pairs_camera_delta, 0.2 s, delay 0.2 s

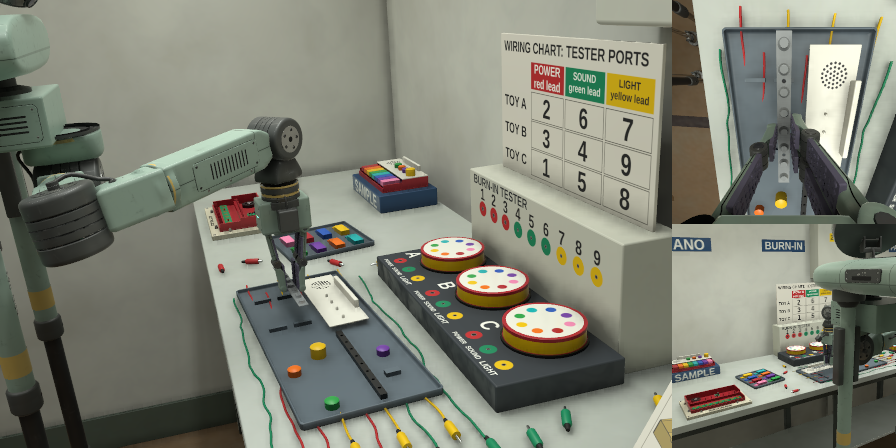R -78 95 1199, 9 95 31, 95 -17 26, 15. Base. Camera 522, -9 -95 -31

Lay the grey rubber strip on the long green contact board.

position x=-36 y=-30 z=+99 rotation rx=+0.1 ry=+0.4 rz=+0.1 grip=-6 | base forward=+0 left=+0 turn_left=+0.0
